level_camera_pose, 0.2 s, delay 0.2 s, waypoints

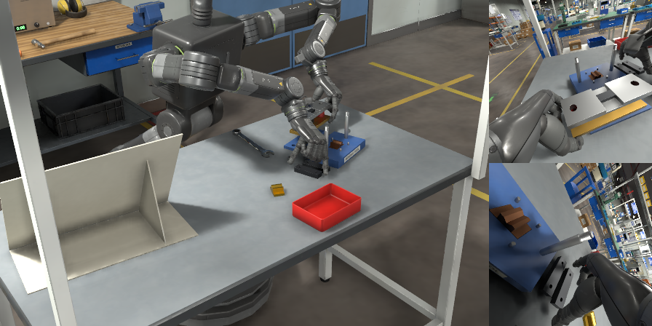R 150 885 1612, -21 93 -29, 81 0 -59, 72, tips 15 -12 123, 15 106 124, 6 43 74, -10 40 66, -21 39 60. L 223 870 1912, -25 91 -33, -80 0 60, 32, tips 16 -13 124, 14 -76 125, 6 -45 63, -10 -44 56, -22 -42 51. Base. Camera 909, -2 47 88, 100 4 0
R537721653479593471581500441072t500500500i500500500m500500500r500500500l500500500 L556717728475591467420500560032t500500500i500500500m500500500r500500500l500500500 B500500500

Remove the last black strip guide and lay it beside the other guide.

R537715653479593471581500441071 L556717728475591466420501560017t502485498i501513498l501502502
